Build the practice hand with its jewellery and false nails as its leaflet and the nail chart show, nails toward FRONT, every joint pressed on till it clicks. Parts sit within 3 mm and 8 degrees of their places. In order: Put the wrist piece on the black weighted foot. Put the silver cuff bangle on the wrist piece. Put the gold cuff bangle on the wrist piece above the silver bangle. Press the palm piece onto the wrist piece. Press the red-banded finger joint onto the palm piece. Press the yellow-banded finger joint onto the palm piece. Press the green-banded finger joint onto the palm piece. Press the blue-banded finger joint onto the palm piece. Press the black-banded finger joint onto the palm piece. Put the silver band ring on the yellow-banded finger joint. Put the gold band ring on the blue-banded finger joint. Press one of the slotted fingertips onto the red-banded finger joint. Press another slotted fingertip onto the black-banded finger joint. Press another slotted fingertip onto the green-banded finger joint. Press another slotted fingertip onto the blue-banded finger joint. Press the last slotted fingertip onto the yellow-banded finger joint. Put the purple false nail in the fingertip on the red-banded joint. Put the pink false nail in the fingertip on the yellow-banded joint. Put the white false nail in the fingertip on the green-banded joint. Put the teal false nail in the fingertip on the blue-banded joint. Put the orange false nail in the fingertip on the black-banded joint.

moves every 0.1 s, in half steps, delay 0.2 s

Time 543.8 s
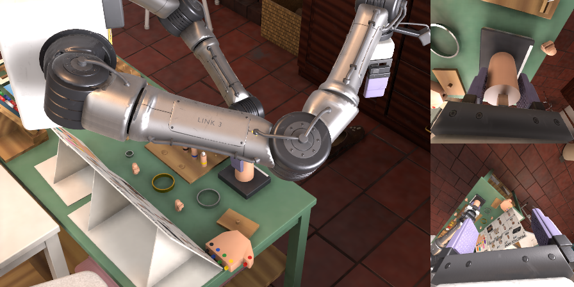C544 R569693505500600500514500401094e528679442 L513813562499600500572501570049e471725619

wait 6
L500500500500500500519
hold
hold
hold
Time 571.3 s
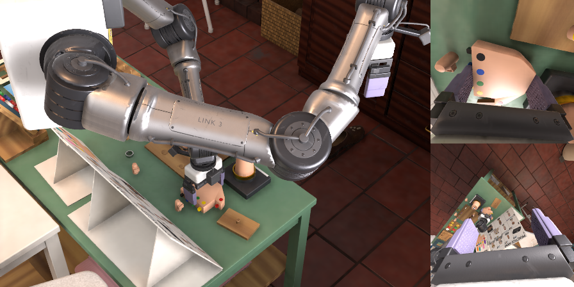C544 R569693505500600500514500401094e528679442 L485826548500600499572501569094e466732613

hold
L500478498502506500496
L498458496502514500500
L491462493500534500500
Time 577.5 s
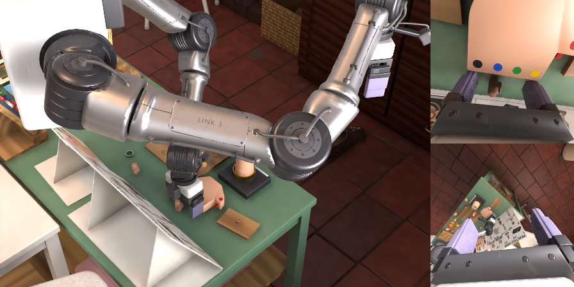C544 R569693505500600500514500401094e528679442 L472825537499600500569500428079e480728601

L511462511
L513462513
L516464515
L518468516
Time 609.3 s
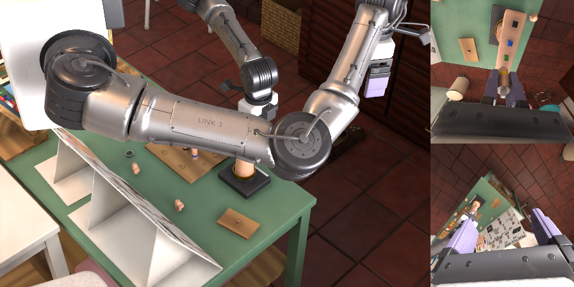C544 R569693505500600500514500401094e528680442 L521775554500600499573500568017e481711625

hold
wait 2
L498508500
L498512500
L498514500
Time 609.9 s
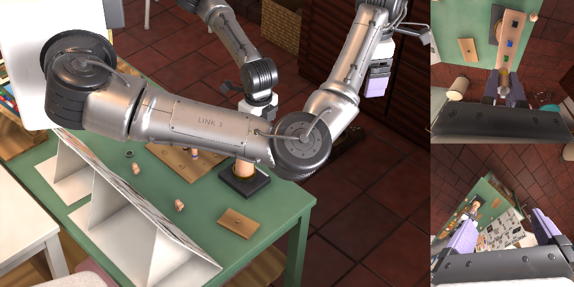C544 R570693505500600500514500401094e528680442 L521776554500600499573500568017e481711624

L496516500
L496518500
L496516500
L494514501
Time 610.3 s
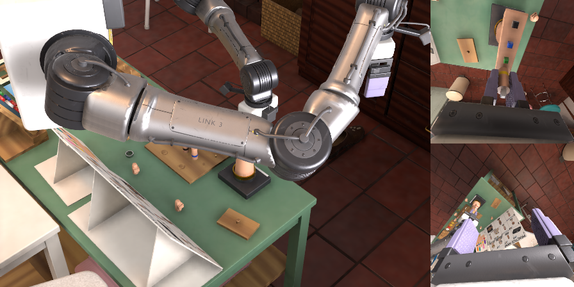C544 R570693505500600500514500401094e528680442 L521778554500600499573500568017e481712624

hold
L496510500
L496508500
L496506498
hold
L496504500
hold
hold
L498500500
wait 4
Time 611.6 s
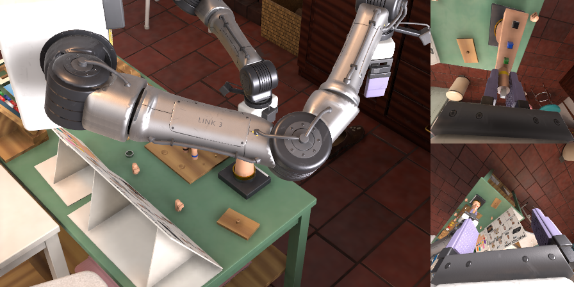C544 R569693505500600500514500401094e528680442 L521778554500600499573500568017e480712624

hold
hold
hold
L500500500500500500515
L500500500500500500513
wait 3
L500500500
hold
hold
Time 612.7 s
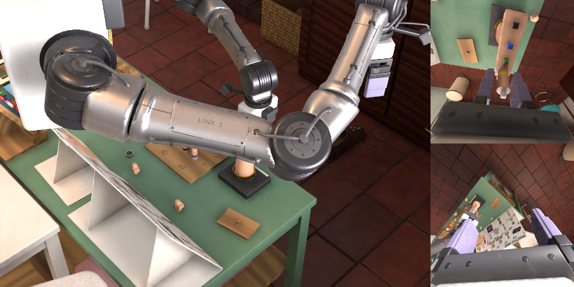C544 R569693505500600500514500401094e528680442 L521778554500600499573500568030e481712624

L498476500
L496452500500500502506
L491442509
L481452516
L465474530500498500500
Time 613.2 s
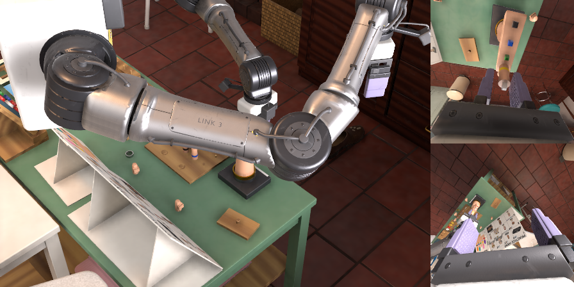C544 R569693505500600500514500401094e528680442 L520771554500600499573501568030e481709627

L452496541
L437522552
L427540559
L420554566
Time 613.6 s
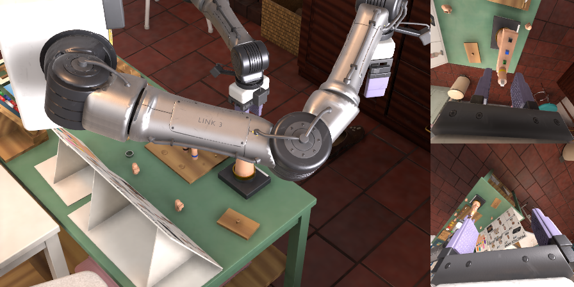C544 R569693505500600500514500401094e528680442 L512767561500600499573500569036e473707635

L416558569500498500500
L416560567
L416562567e430490541
L418564566
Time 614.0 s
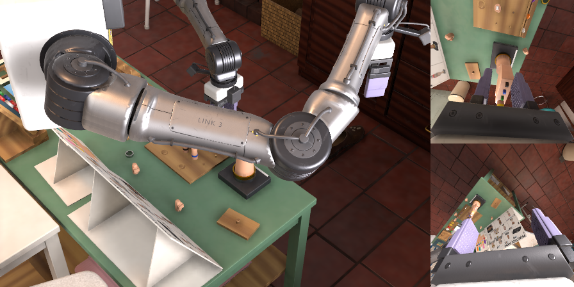C544 R569693505500600500514500401094e528680442 L495778575500600499572500569036e456707646

L420562566500498500500
L418562566
L420562564
L422560564
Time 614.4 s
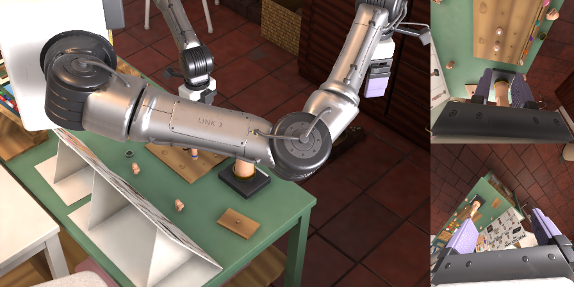C544 R569693505500600500514500401094e528680442 L477792589500600499571500570036e442705653

L426556562502498500500
L435550553
L452542539
L474538521
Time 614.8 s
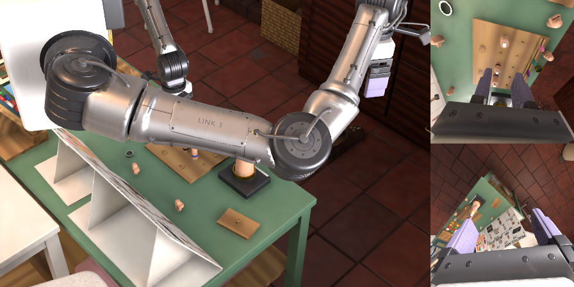C544 R569693505500600500514500401094e528680442 L461804602500600500571500571036e431703656

L489534509
L498520500
hold
L500500500
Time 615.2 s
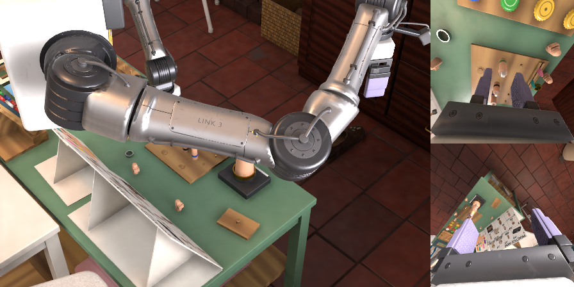C544 R569693505500600500514500401094e528680442 L456812606500600500571500571036e430705656

hold
L500502500
L502516502500504502500
L504532504500508502500
L504544504500508500500
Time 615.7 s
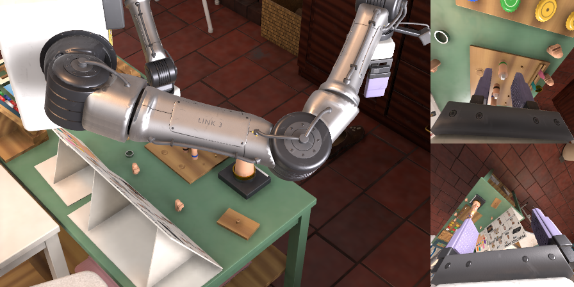C544 R569693505500600500514500401094e528680442 L456813606500600500571500571036e430706655

L500546502e516524482
L500546500
L502538500
L498522500
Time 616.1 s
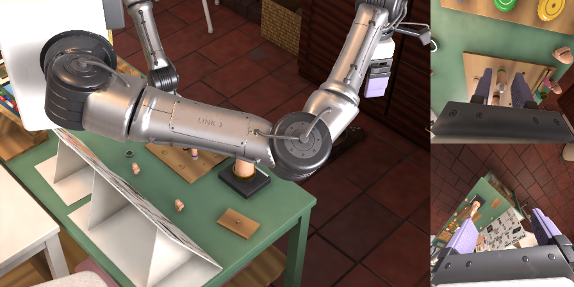C544 R569693505500600500514500401094e528680442 L456822607499600500574500567036e433711651

hold
L502500502
L502500502500500500464
hold
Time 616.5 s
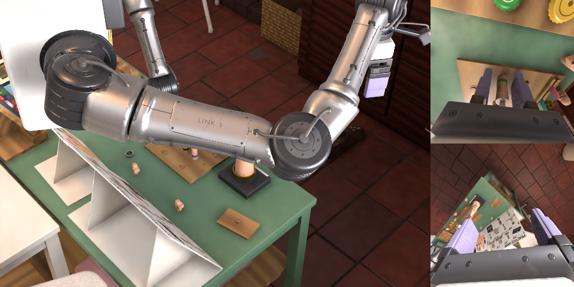C544 R569693505500600500514500401094e528680442 L456826607499600500574500567036e434713650

hold
hold
hold
hold
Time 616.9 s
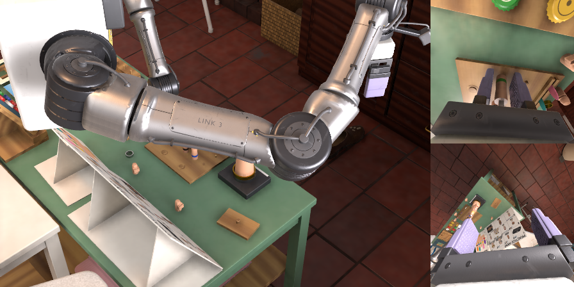C544 R569693505500600500514500401094e528680442 L456826607499600500574500567022e434713650

hold
hold
L500486500
L502472498
L517458488
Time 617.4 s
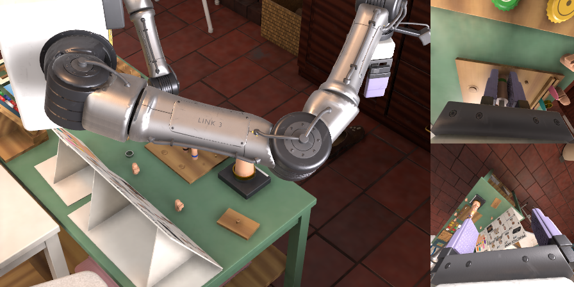C544 R569693505500600500514500401094e528680442 L456826607499600500574500567017e434713650

L533452473
L550440457
L561432450
L569424445
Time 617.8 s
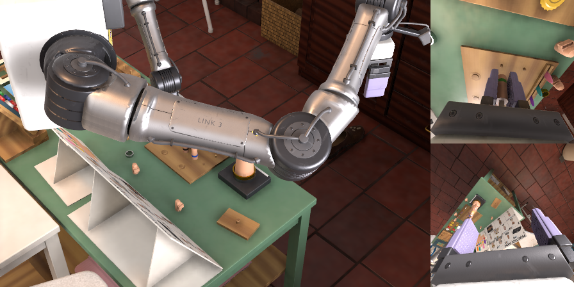C544 R569693505500600500514500401094e528680442 L461816603499600500574500567017e436709652

L571422445
L569424445
L569424445e555494487
L569424443e559494482
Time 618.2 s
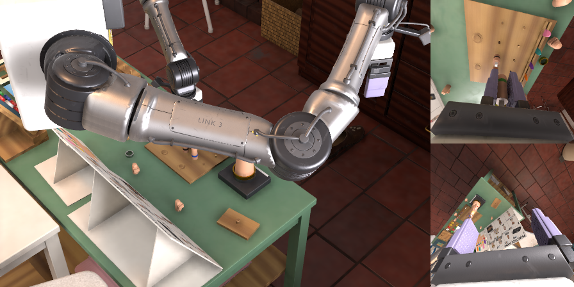C544 R569693505500600500514500401094e528680442 L475800592499600500574500567017e444708651

L571424443e560496478
L571424443e564496474
L573426443500498500500
L576434438
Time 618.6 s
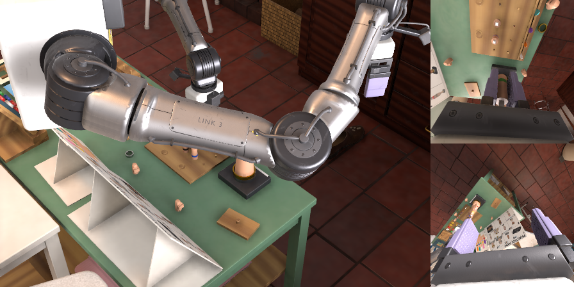C544 R569693505500600500514500401094e528680442 L490784580499600500574500567017e457706647

L578448436
L576470438
L569488445
L543510464
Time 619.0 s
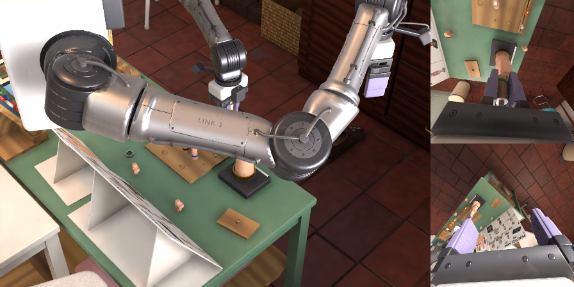C544 R569693505500600500514500401094e528680442 L506771567499600500573500568017e472707637

L519522486
L502520500
L500508500
hold
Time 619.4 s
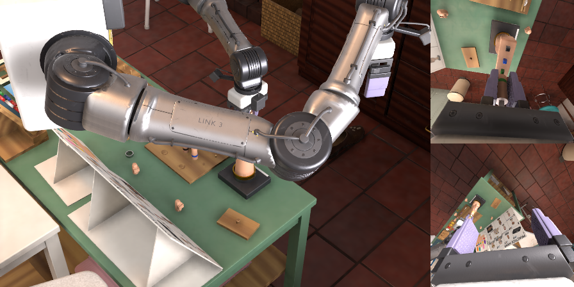C544 R569693505500600500514500401094e528680442 L514773561499600500573500568017e476709632

hold
L500504502
L500508504
L500510504
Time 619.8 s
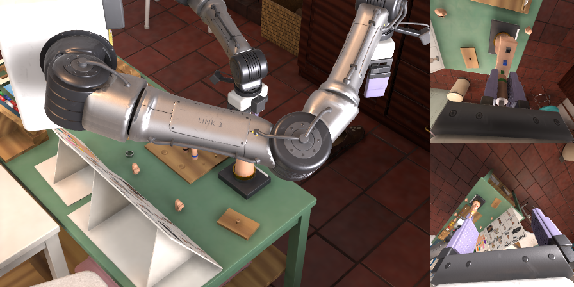C544 R569693505500600500514500401094e528680442 L514774561499600500573500568017e476710631

L500510502
L500510500
L500510500
hold
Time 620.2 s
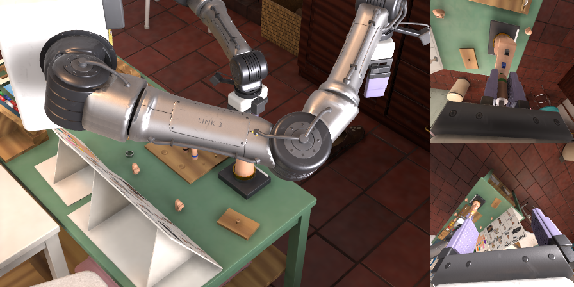C544 R569693505500600500514500401094e528680442 L514776561499600500573500568017e476710631

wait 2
L500504502
L500508502
L498512502
L498514502
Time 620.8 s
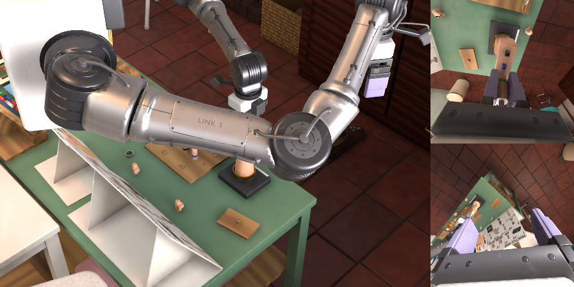C544 R569693505500600500514500401094e528680442 L514777561499600500573501568017e475711631

L498518502
L498520502
L496516502
hold
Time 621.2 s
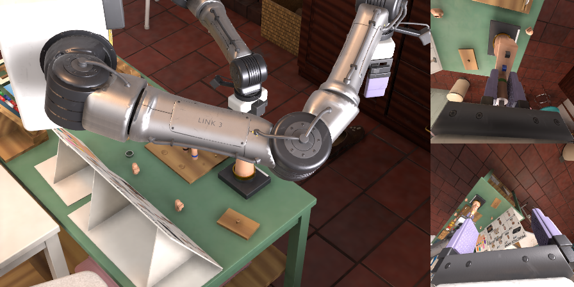C544 R569693505500600500514500401094e528680442 L514778561500600500573501568017e475711631

L496514502
L498510502
L498508502
L498506502
hold
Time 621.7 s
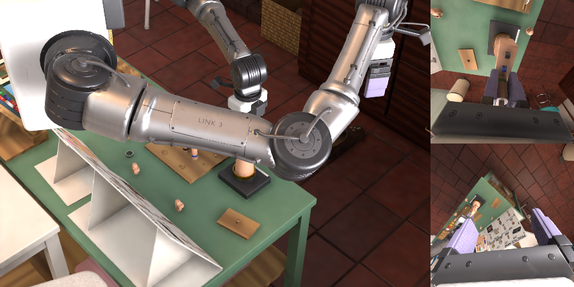C544 R569693505500600500514500401094e528680442 L514778561500600500573500568017e475711631

hold
L500500500500500500500
hold
hold
hold
L500500500500500500514
L500500500500500500513
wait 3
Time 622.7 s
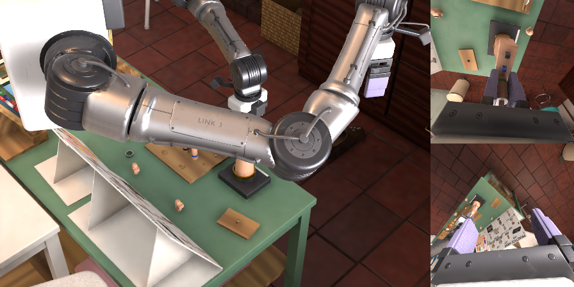C544 R569693505500600500514500401094e528680442 L514778561500600500573500568020e475711631

hold
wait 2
L500478500
L498454502
L498440504
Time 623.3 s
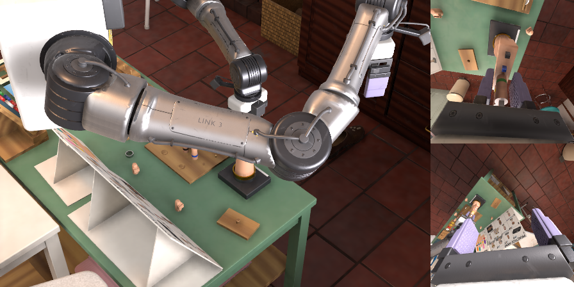C544 R569693505500600500514500401094e528680442 L514778561499600500573500568030e475711631

L494444505500500500506
L479470512
L460502522500498500500
L439532536
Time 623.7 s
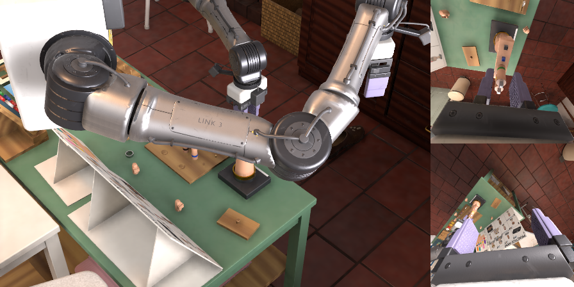C544 R569693505500600500514500401094e528680442 L513766562500600500573500568030e475707635

L430552543500498502500
L430570543
L434580541500498500500
L435588539
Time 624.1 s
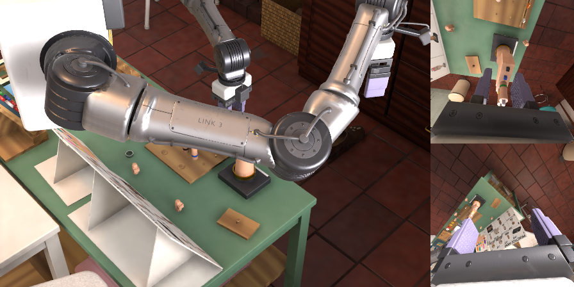C544 R569693505500600500514500401094e528680442 L501774570499600500572501569036e463709642

L437590538e451516515
L439590538500498500500e457516510
L441586536e458516506
L445580534
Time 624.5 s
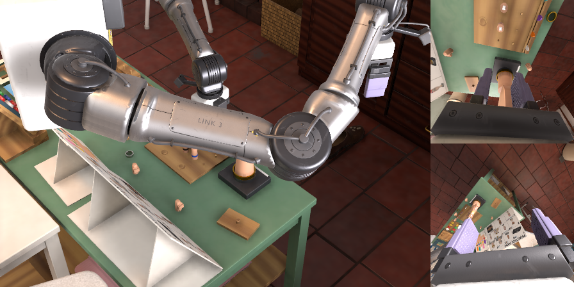C544 R569693505500600500514500401094e528680442 L487793578499600500572501570036e452713645

L455572529
L474556517
L489540507
L498520500
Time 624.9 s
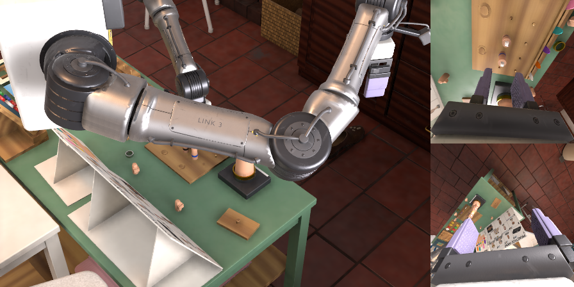C544 R569693505500600500514500401094e528680442 L476809584499600500571501570036e446716645

hold
L500500500
hold
L502502500
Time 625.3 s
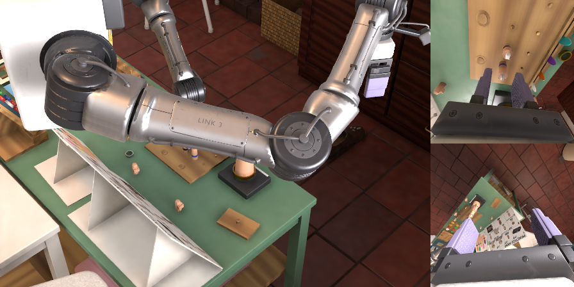C544 R569693505500600500514500401094e528680442 L476813585499600500571501570036e446718644

L504516500500502500500
L504532502500504500500
L502544500500504500500
L500546500
L500542500
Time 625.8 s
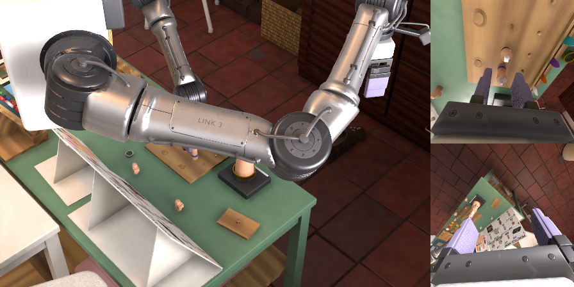C544 R569693505500600500514500401094e528680442 L476819585499600500573501569036e447720641

L502534502
L502520502
L500506500
hold
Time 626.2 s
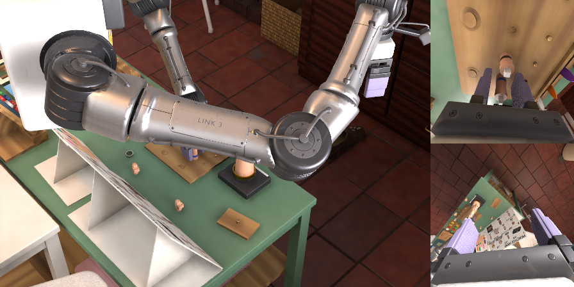C544 R569693505500600500514500401094e528680442 L477826585499600500573501568036e447724638

L498500500500500500464
L500500500
hold
hold
hold
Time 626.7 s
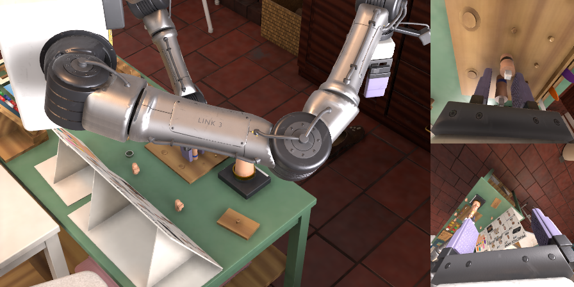C544 R569693505500600500514500401094e528680442 L476826585499600500573501568029e447724638

hold
hold
hold
hold
hold
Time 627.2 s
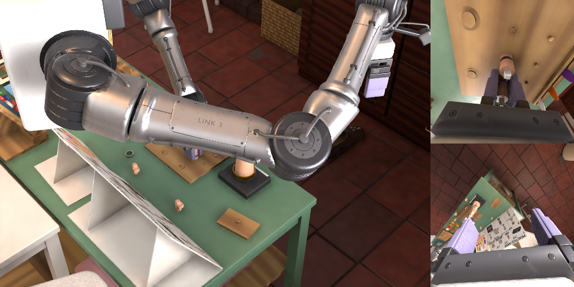C544 R569693505500600500514500401094e528680442 L476826585499600500573501568017e447724638

L500486500
L502468500
L508448495e508476521
L517432488e514470521
L534416481e522468518
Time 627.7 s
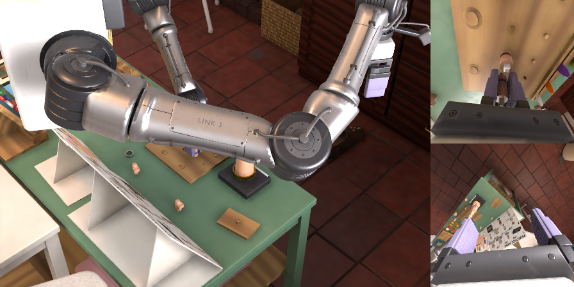C544 R569693505500600500514500401094e528680442 L477820584500600500573500569017e447721640

L548402475
L553396471
L553392469
L555394468
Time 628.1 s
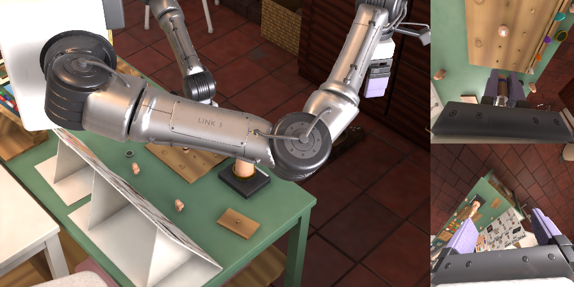C544 R569693505500600500514500401094e528680442 L486800580500600500573500568017e452714644

L555396468
L561402464e557472488
L568416459
L570444459
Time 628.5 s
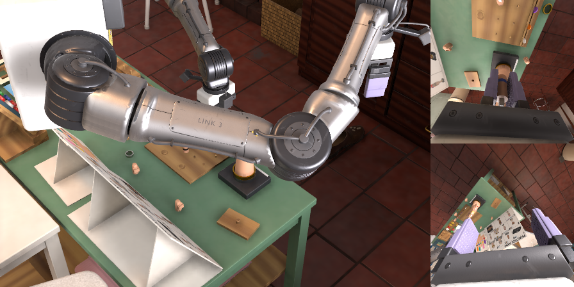C544 R569693505500600500514500401094e528680442 L497778573500600500573500569017e462708643

L565476461
L540508476
L515524490
L500522500
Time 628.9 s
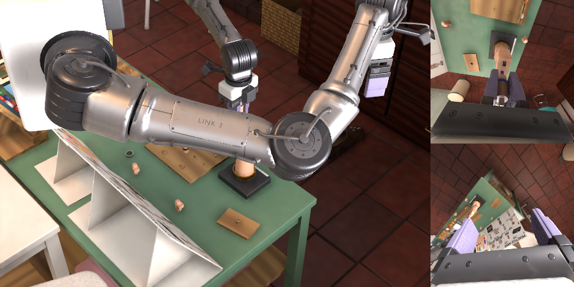C544 R570693505500600500514500401094e528680442 L510771566499600500573501568017e472708637

hold
hold
hold
L498504500
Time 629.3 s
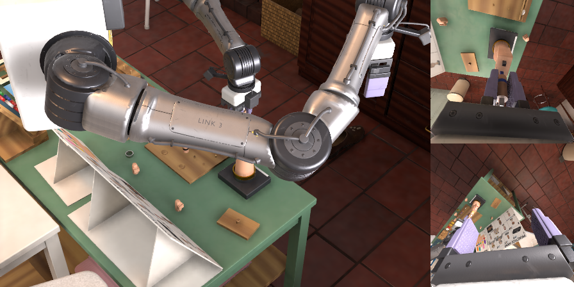C544 R569693505500600500514500401094e528680442 L510774566499600500573501568017e472709636

L498508500
L500510500
L500508500
L500508500
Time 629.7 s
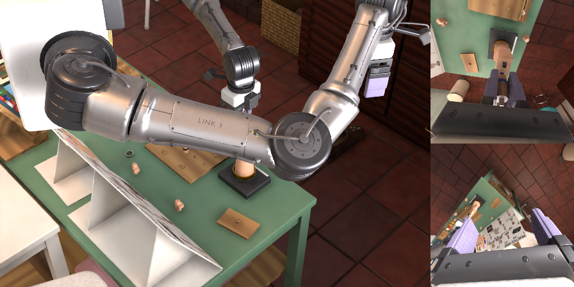C544 R569693505500600500514500401094e528680442 L510775566499600500573501568017e472709636

L500508500
hold
hold
hold
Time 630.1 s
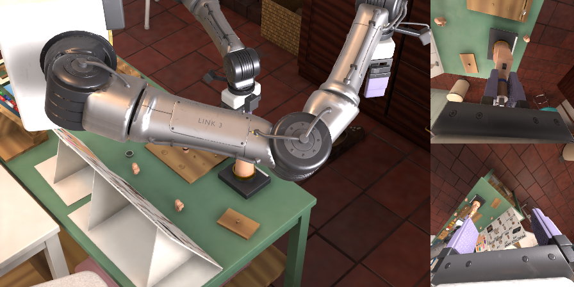C544 R569693505500600500514500401094e528680442 L510777566500600500573501568017e471710635

L500504500
L500508500
L498512500
L498514500
L498516500
L496518500
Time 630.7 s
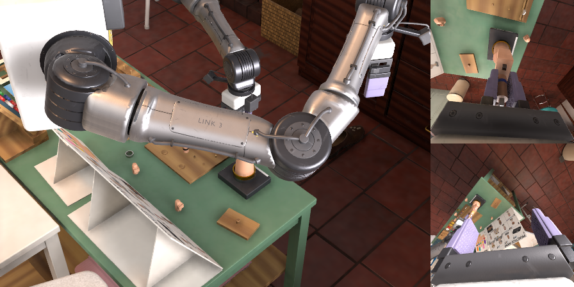C544 R569693505500600500514500401094e528680442 L510777566500600499573501568017e471710635

L496516500
hold
L498512500
L498508500
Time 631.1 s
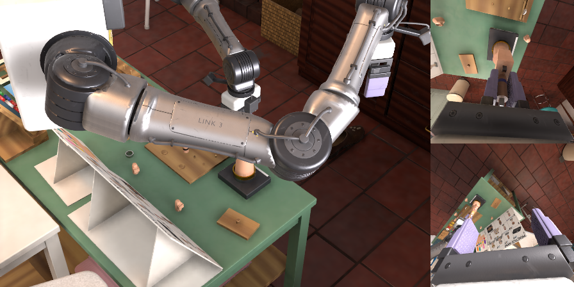C544 R569693505500600500514500401094e528680442 L510778566500600499573501568017e471711635

L498506500
hold
L498504500
hold
hold
L500504500500500500514
L500504500500500500513
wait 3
